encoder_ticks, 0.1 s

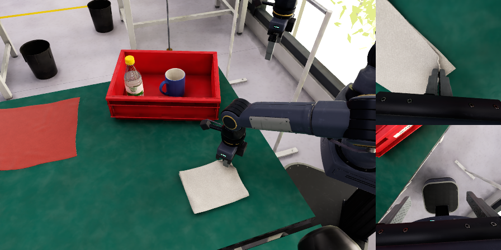R joints -42 32 -10 79 -12 80 36, 446 -3 232, 0 0 -100, 0 -100 0, 110. L joints 53 34 43 99 130 -59 10, 440 386 29, 1 0 -100, -3 -100 0, 2. Torso joints 478. Camera 323 910 791, 30 -60 -75, -89 -46 1
1571,2418,1935,2946,1916,2962,2459,110,2651,2433,2533,3174,3526,1374,2160,2,478

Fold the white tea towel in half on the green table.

1571,2418,1935,2946,1916,2962,2459,110,2660,2418,2541,3175,3540,1365,2148,4,478
